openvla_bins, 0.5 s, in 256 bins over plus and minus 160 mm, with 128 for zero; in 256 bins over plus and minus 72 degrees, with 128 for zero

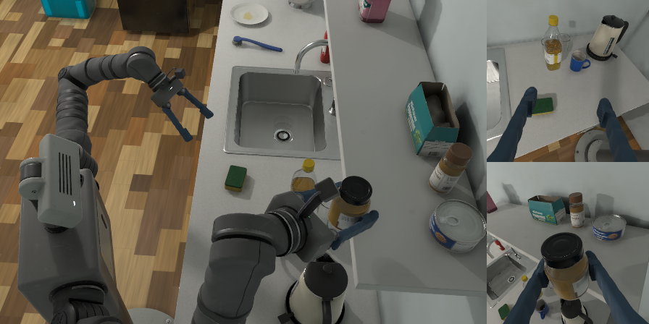R 180 72 738, 72 -15 67, 59 64 -50, 55. L -141 -114 1387, 64 71 27, -50 66 -55, 100. Camera 1338, 3 -63 -78

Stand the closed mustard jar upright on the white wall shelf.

174 110 160 128 128 128 93 128 128 128 128 128 128 207
